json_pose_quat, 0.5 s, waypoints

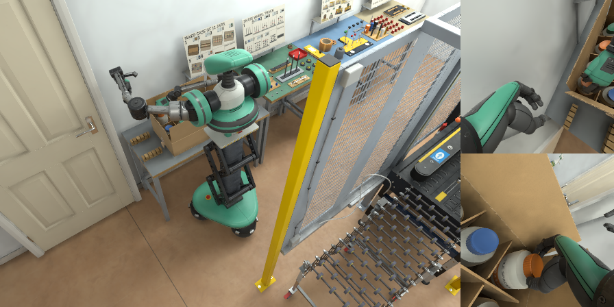R 495 229 183, 36 12 -92, -1 99 13, 48, tips 14 14 125, 24 75 125, 6 78 125, -10 43 56, -22 42 51. L 560 391 382, -23 13 -97, -84 48 26, 17, tips 15 -31 124, 24 -62 125, 6 -63 125, -10 -40 66, -21 -39 59. Base. Camera -1116 808 1765, 51 -37 -78, -58 -81 1
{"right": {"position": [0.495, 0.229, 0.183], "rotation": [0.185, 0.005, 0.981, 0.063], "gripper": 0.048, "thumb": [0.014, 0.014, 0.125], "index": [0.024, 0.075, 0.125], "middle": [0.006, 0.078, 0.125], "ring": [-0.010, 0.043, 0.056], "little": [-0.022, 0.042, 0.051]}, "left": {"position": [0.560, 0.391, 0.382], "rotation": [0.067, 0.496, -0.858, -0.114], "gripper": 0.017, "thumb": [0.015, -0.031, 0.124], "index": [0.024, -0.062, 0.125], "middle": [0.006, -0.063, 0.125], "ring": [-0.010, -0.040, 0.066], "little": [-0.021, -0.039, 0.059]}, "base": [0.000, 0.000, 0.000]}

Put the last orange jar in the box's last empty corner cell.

{"right": {"position": [0.495, 0.228, 0.123], "rotation": [0.186, 0.005, 0.980, 0.064], "gripper": 0.033, "thumb": [0.016, 0.038, 0.120], "index": [0.023, 0.064, 0.123], "middle": [0.006, 0.067, 0.123], "ring": [-0.011, 0.043, 0.056], "little": [-0.021, 0.041, 0.051]}, "left": {"position": [0.560, 0.391, 0.383], "middle": [0.007, -0.063, 0.125], "little": [-0.021, -0.040, 0.059]}}
